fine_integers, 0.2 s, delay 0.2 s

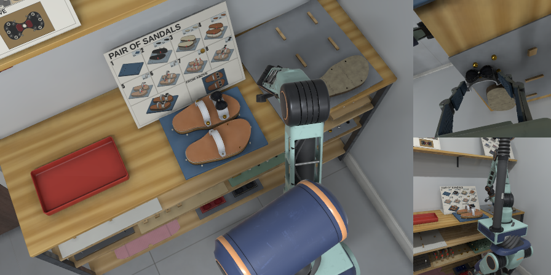R 406 -260 47, -3 -47 -88, 100 -7 0, 87. Base. Camera -124 277 1428, 38 -13 -92, -44 -90 -5
40643,-25999,4693,20274,18793,-5008,8690,0,0,0

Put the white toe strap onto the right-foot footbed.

40669,-26197,4493,20270,18788,-5000,8688,0,-2,-1
